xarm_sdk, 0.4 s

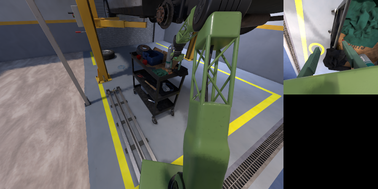R 920 3 916, 5 -8 -100, 49 87 -4, 67. Base. Head 8 42. Camera 23 206 1343, 74 10 -67, 14 -99 0
arm.set_servo_cartesian([919.6, 3.4, 916.4, -177.5, 4.6, 150.5])
arm.set_gripper_position(549)
base.move(0.0, 0.0, 0.0)
head.move(7.9, 41.9)

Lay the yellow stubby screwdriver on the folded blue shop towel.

arm.set_servo_cartesian([967.0, 10.5, 887.4, -175.1, 12.7, 136.6])
arm.set_gripper_position(262)
base.move(-0.2, -0.2, 0.0)
head.move(8.0, 42.0)
